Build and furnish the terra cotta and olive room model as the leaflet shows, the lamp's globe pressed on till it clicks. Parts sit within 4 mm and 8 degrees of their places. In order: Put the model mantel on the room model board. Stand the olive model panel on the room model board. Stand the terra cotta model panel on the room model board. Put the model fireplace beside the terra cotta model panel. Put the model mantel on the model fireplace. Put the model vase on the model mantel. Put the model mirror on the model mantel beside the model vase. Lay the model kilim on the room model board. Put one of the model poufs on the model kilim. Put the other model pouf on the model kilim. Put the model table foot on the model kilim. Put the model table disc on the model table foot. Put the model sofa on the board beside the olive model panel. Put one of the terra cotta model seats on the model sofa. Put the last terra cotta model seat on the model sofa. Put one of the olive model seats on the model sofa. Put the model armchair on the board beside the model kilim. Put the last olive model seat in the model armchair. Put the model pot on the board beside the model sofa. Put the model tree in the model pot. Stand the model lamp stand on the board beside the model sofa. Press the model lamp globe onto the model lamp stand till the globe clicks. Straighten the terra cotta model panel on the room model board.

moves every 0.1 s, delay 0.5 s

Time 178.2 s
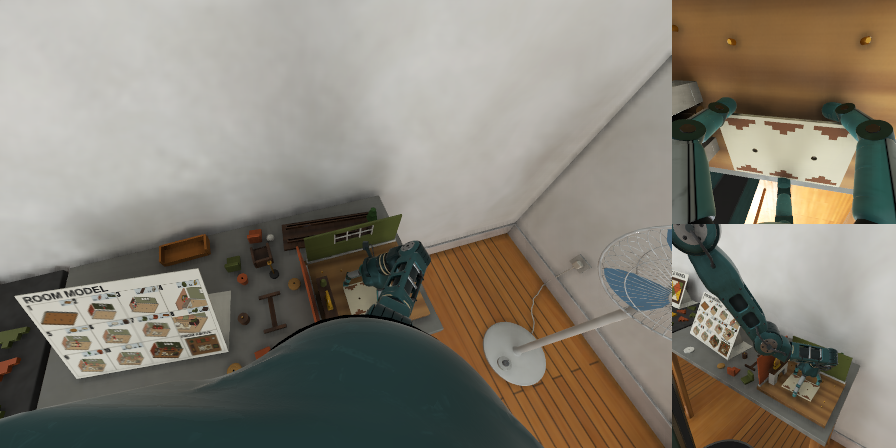C556 R525720334487599491597511476120t500430654i551529654m433539651e522639282

R500503500t500503500i499499501m517490503
R500502500
R501501501
hold
R501500501i500500501m516491503
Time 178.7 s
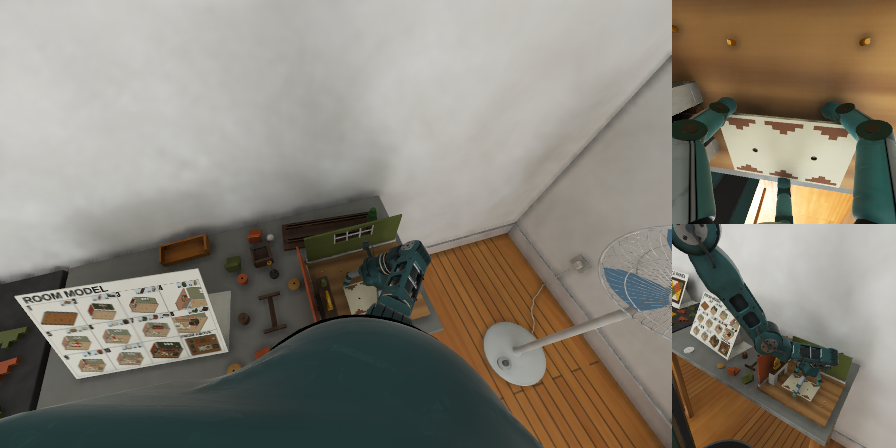C556 R526720334486599491597511476121t500430654i551529654m433539651e522639282

R502499500
hold
R501499499t500504501i496498500m518490503
R501499499
R501500499
R500501500
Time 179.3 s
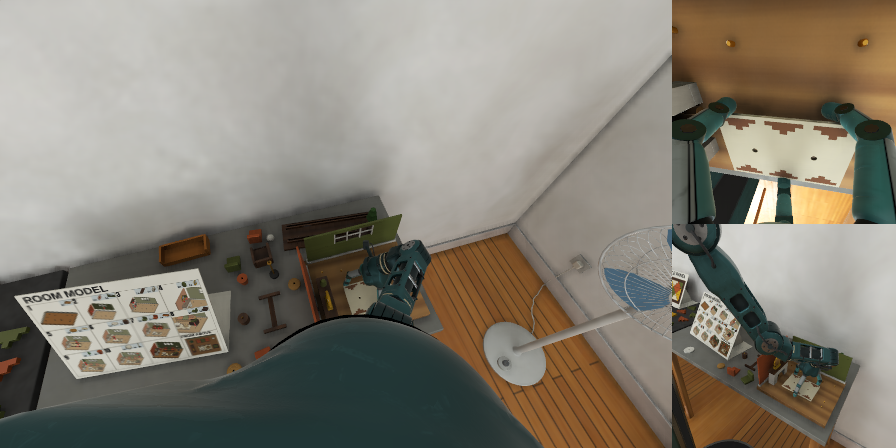C556 R526720334486599491597511476121t500430654i551530654m433539651e522638282

R500502500
R500502500
hold
R499502499
R498501499
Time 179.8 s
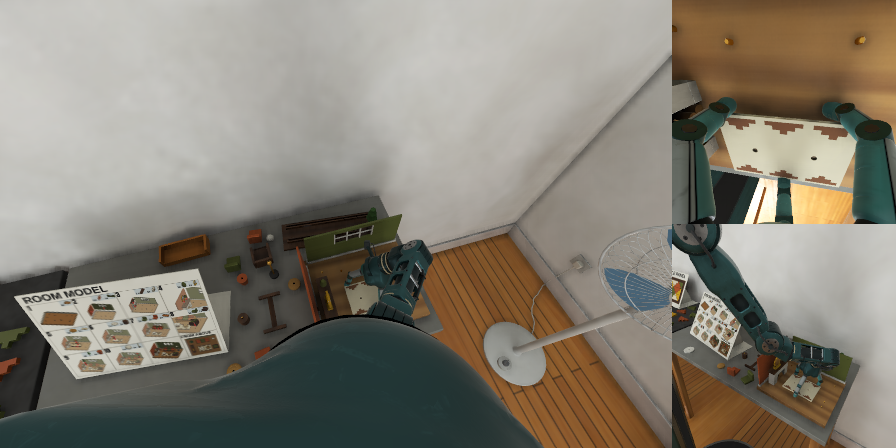C556 R526720334486599490596511476121t500430654i551529654m433539651e523638282

R499500498
hold
R500500498
R499499498
R500499498
R500501500
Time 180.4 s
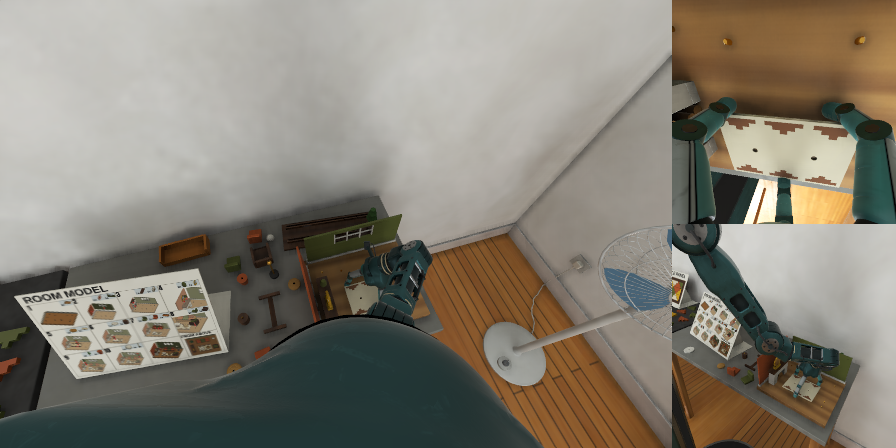C556 R526720334486599491597511476121t500430654i551529654m433539651e522638282

R501502501
R500502501
hold
R499501501
R498500500t500503500i500500501m516491503
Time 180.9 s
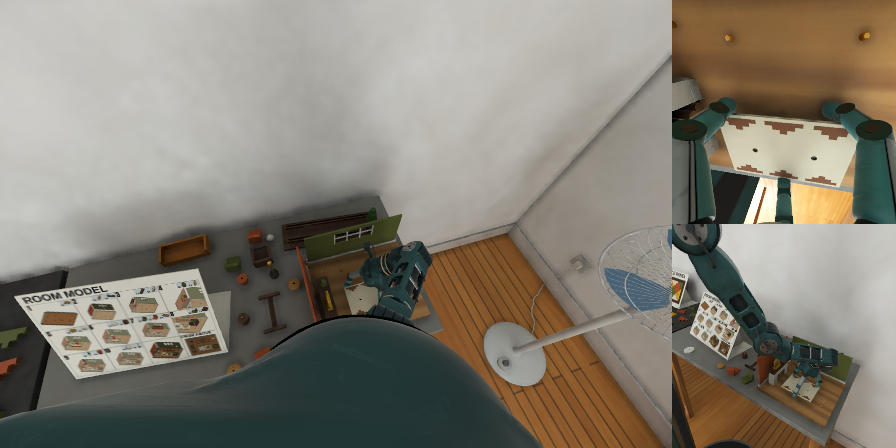C556 R526720333486599490597511476121t500430654i551529654m433539651e522639281

hold
R499499499
R498499499i498499500m517490503
Rt500504501i496498500m518490503
R500501500
hold
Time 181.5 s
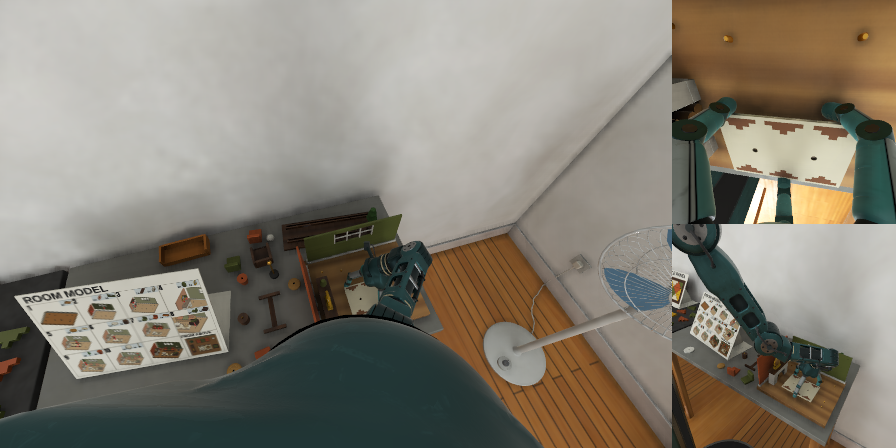C556 R526720333486599490597511476121t500430654i551530654m433539651e522639281

R500502500
R501502500
hold
R500501499
R499500499t500503500i500500501m516491503
